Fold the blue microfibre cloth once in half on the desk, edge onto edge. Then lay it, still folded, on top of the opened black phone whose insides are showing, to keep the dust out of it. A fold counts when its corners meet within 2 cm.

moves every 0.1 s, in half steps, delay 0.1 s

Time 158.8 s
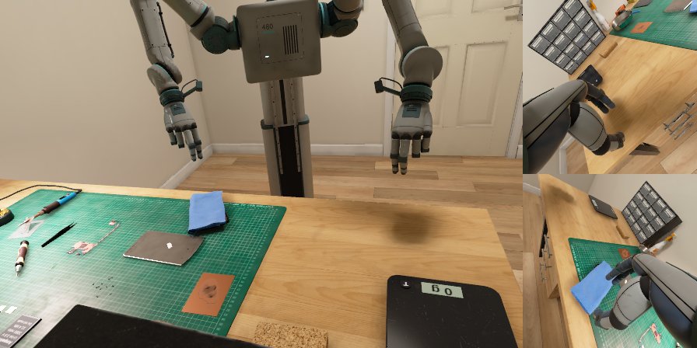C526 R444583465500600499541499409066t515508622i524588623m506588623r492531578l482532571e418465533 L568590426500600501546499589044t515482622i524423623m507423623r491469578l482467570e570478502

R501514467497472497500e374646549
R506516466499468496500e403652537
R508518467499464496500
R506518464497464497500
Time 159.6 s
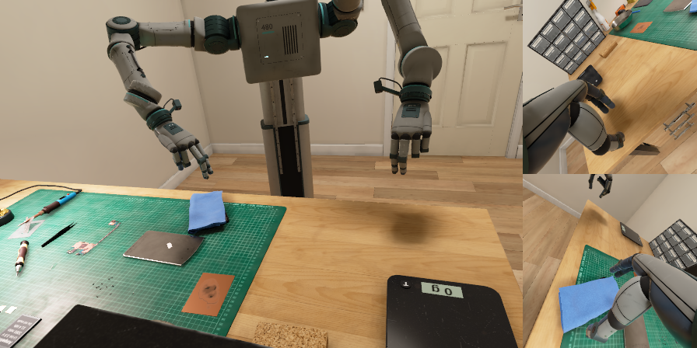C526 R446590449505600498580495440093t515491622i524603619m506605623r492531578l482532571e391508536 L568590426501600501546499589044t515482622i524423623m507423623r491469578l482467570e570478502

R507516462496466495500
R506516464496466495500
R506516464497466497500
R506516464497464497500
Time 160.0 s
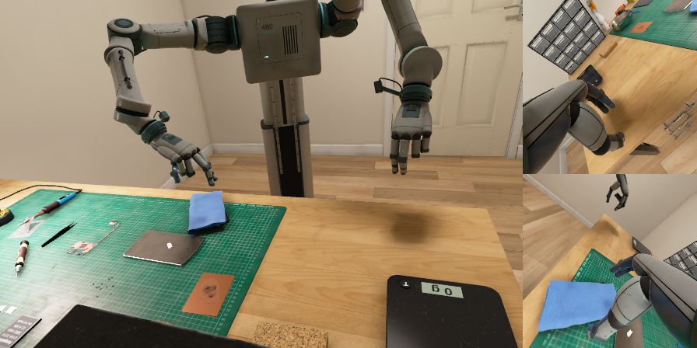C526 R447593441509600499592492463093t515491622i524603619m506605623r492531578l482532571e396510523 L568590426501600501546499589044t515482622i524423623m507423623r491469578l482467570e570478502

R506516464497464497500
R506518464497466497500
R507522462497466497500
R509528464497466497500
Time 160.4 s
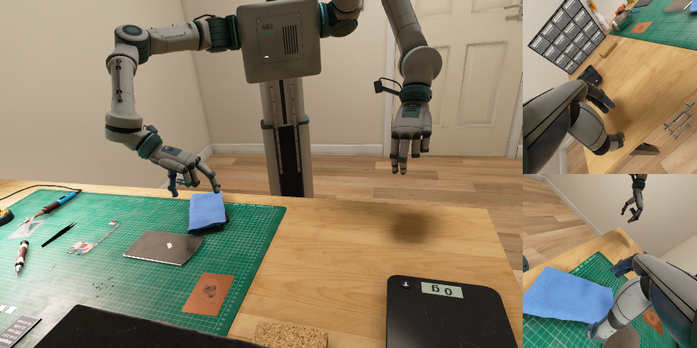C526 R449597433511599500599489489093t515491622i524603619m506605623r492531578l482532571e405515510 L568590426501600501546499589044t515482622i524423623m507423623r491469578l482467570e570478502

R508530467499468496500
R508528472500474497500
R506522476500478500500
R504518483500484500500
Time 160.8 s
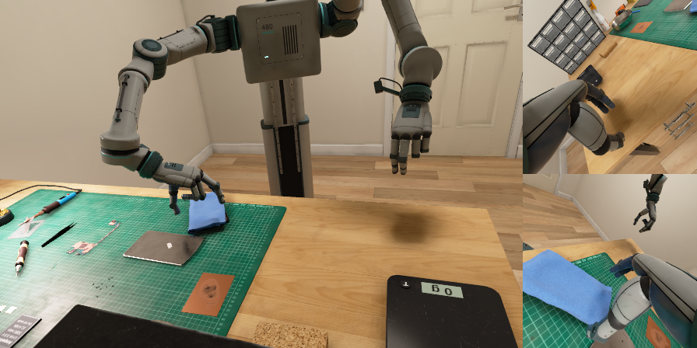C526 R451603427514599502598486511093t515491622i524603619m506605623r492531578l482532571e419525498 L568590426501600501546499589044t515482622i524423623m507423623r491469578l482467570e570478502

R504512492500490500500
R500504497
hold
hold
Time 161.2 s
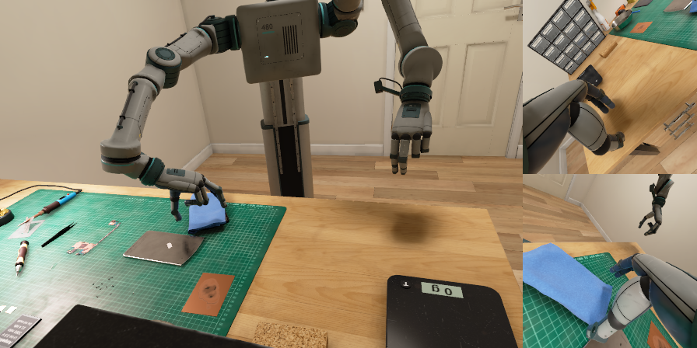C526 R452605425514599503597485518093t515491622i524603619m506605623r492531578l482532571e428531494 L568590426501600501546499589044t515482622i524423623m507423623r491469578l482467570e570478502

R496510498499502496500
R493522498499502493500
R493528498500500494500
R496528501500500494500
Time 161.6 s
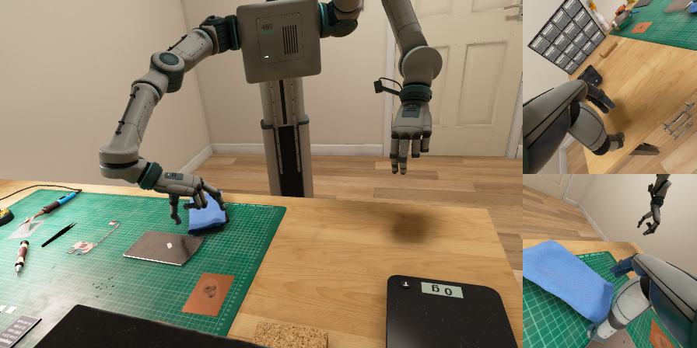C526 R451607425517598503597483517093t515491622i524603619m506605623r492531578l482532571e430534494 L568590426500600501546499589044t515482622i524423623m507423623r491469578l482467570e570478502

R501522504e541540496
R503514503e518518500
R508506501e490492501
R514502501e469474503
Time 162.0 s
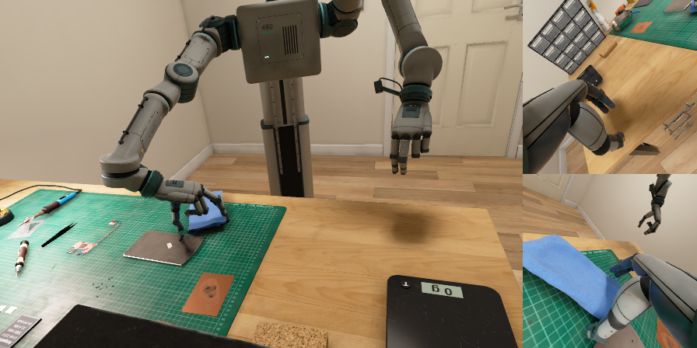C526 R451611425520598503597480517093t515491622i524603619m506605623r492531578l482532571e438542493 L568590426500600501546499589044t515482622i524423623m507423623r491469578l482467570e570478502

R518502503501500504500
R519504504499500508500
R521506506497500515500
R518508506496500519500
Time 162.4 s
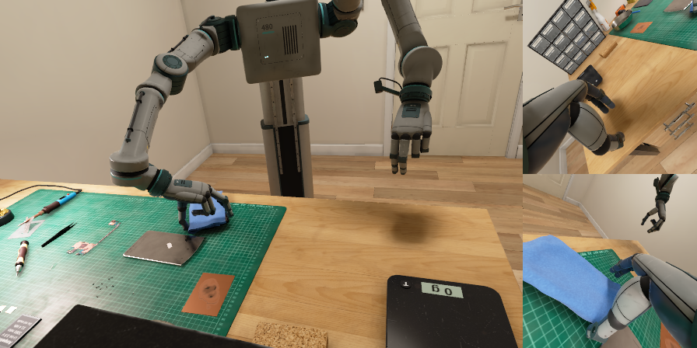C526 R455612426515599503597485517093t515491622i524603619m506605623r492531578l482532571e431536493 L568590426500600501546499589044t515482622i524423623m507423623r491469578l482467570e570478502

R514508504496500519500
R508508504497500518500
R504504502498500513500
hold
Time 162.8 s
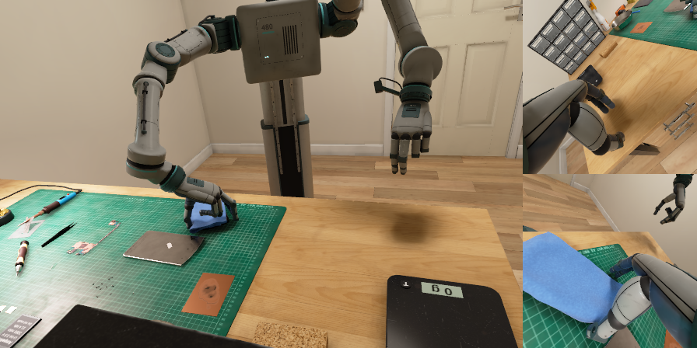C526 R457614427502600500599498517093t515490622i524603619m506605623r492531578l482532571e427528493 L568590426500600501546499589044t515482622i524423623m507423623r491469578l482467570e570478502

hold
R497498497500506497500t500507500i500495502m500494500
R498498494500512497500t500513500i500489503m500488500
R496500495500514497500m500488500
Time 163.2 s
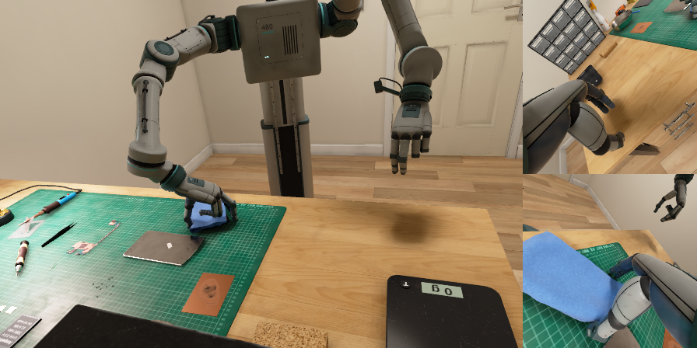C526 R456614426501600500599499514091t515495622i524601620m506601623r492531578l482532571e427526494 L568590426500600501546499589044t515482622i524423623m507423623r491469578l482467570e570478502

R497498497500512497500t500505500i500493502m500495500
R497498497500510497500i500495501
R496500495500508497500t500507500i500489501m500497500r500500498l501500499
R497500497502508499500t500509500i499490501m500496500r500499496l501499497
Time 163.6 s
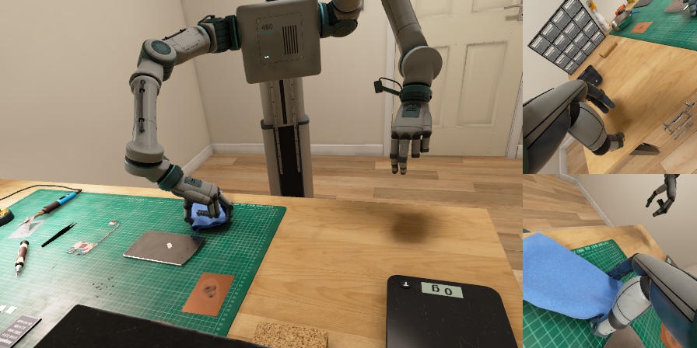C526 R456614426502600500600498506076t515502622i524592622m506593623r492531578l482532571e425526495 L568590426500600501546499589044t515482622i524423623m507423623r491469578l482467570e570478502

R499502498500506500500t500509500i499492501m500495500l501499496
R499502498t500509500i499493500m500495500r500499496l501499496
Rt500506500i500494500m500498500r500499496l502499496
R500502500t501503500r500499496l501500496
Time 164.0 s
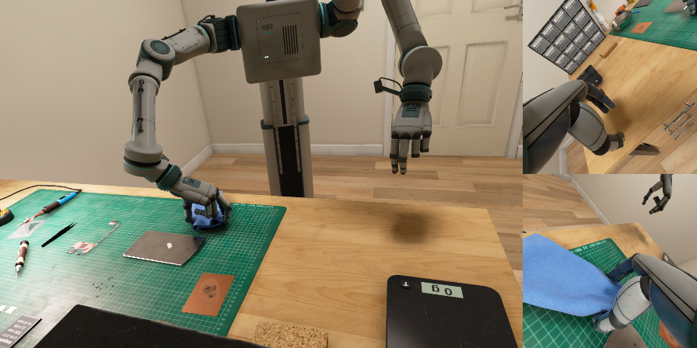C526 R456613425503600500600497502064t515508622i524586623m506588623r492530575l482531566e424526495 L568590426500600501546499589044t515482622i524423623m507423623r491469578l482467570e570478502

Ri500493500r500499496
Rl500500499
Rt501502500r500500498l500500501
R500500500t500497500i500499500m500504500r500501501l500500502
Rt500489501i500510499m500512501r500501503l500501506
R500498500t500483500i500518497m500516500r499502505
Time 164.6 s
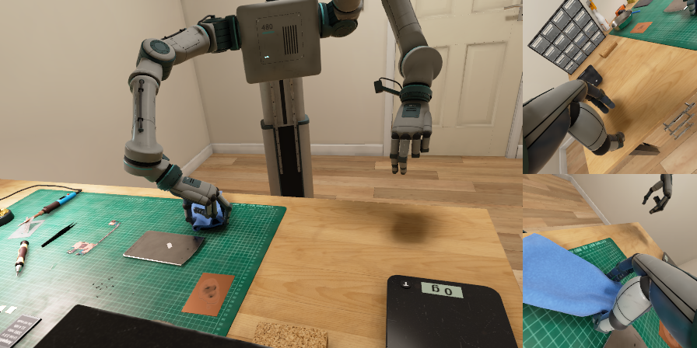C526 R456613425503600500600497502064t515507622i524584623m506588623r492530571l483531563e424525495 L568590426500600501546499589044t515482622i524423623m507423623r491469578l482467570e570478502

R502496499i500518496m500513500r499501503l499501504
Rr499501503l500501502
R502496499i500503499r500500502l500501502
R500496500l500501502
